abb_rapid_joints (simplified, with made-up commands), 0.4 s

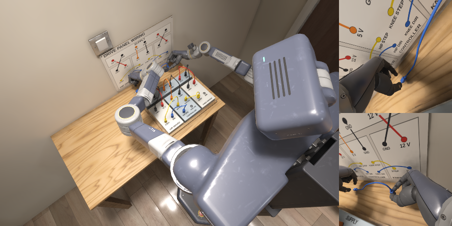R joints 40 51 -65 54 98 -43 0, 657 -146 49, 1 80 -60, 100 -1 0, 1, tips 15 35 124, 16 57 125, 6 45 63, -10 43 56, -22 41 52. L joints 5 77 -97 53 40 -70 55, 660 79 42, 0 38 -93, -100 2 0, 10, tips 15 -29 124, 15 -65 126, 6 -44 74, -10 -40 66, -21 -39 59. Torso joints 552. Base. Camera 32 314 957, 37 -26 -89, -63 -78 -3
T_ROB_R: MoveAbsJ [40.2,51.3,-64.8,54.4,98.2,-43.3,0.4], v10, fine, tool0;
T_ROB_R: g_MoveTo 1.3;
T_ROB_R: Set_thumb [15.4,34.9,124.4];
T_ROB_R: Set_index [15.9,57.4,125.2];
T_ROB_R: Set_middle [6.5,45.0,63.4];
T_ROB_R: Set_ring [-10.0,42.9,56.3];
T_ROB_R: Set_little [-21.7,41.2,51.8];
T_ROB_L: MoveAbsJ [4.8,77.4,-97.5,53.4,40.4,-70.5,54.6], v10, fine, tool0;
T_ROB_L: g_MoveTo 10.1;
T_ROB_L: Set_thumb [15.3,-29.3,124.5];
T_ROB_L: Set_index [15.0,-65.4,126.0];
T_ROB_L: Set_middle [6.5,-43.5,73.8];
T_ROB_L: Set_ring [-9.7,-40.0,65.8];
T_ROB_L: Set_little [-21.0,-38.8,59.3];
Set_torso [551.9];
Set_base [0.0,0.0,0.0];

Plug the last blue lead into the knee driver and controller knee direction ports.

T_ROB_R: g_MoveTo 0.0;
T_ROB_R: Set_thumb [16.1,42.6,122.3];
T_ROB_R: Set_index [16.9,50.3,123.3];
T_ROB_R: Set_middle [6.5,45.0,63.2];
T_ROB_R: Set_ring [-10.1,43.2,56.1];
T_ROB_R: Set_little [-21.3,41.2,51.8];
T_ROB_L: MoveAbsJ [4.4,75.0,-98.2,52.0,38.3,-67.7,55.2], v60, fine, tool0;
T_ROB_L: g_MoveTo 2.5;
T_ROB_L: Set_thumb [15.3,-34.3,124.5];
T_ROB_L: Set_index [16.0,-58.4,126.0];
T_ROB_L: Set_middle [6.4,-43.6,74.0];
T_ROB_L: Set_ring [-9.8,-39.9,65.8];
T_ROB_L: Set_little [-20.7,-38.8,59.2];
Set_base [-0.1,0.2,0.0];
